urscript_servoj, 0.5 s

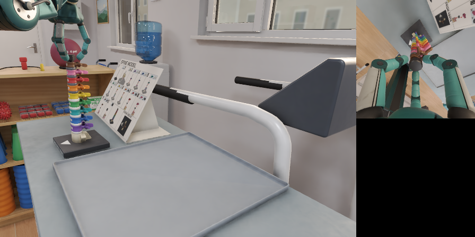R joints -40 48 77 41 -108 123, 444 392 1169, 0 0 -100, 43 -90 0, 38, tips 0 -27 152, 24 14 153, -24 14 152. Torso joints 844. Base. Camera 272 -439 1231, 55 77 -31, 82 -57 4
servoj([-0.6939, 0.8449, 1.3380, 0.7144, -1.8879, 2.1496])
rq_move(189)
set_thumb([0.000, -0.027, 0.152])
set_index([0.024, 0.014, 0.153])
set_middle([-0.024, 0.014, 0.152])
set_torso([0.844])
set_base([0.000, 0.000, 0.0000])

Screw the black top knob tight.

servoj([-0.6906, 0.8768, 1.2690, 0.7539, -1.9409, 2.0410])
set_index([0.023, 0.014, 0.153])
set_base([0.000, 0.000, 0.0005])
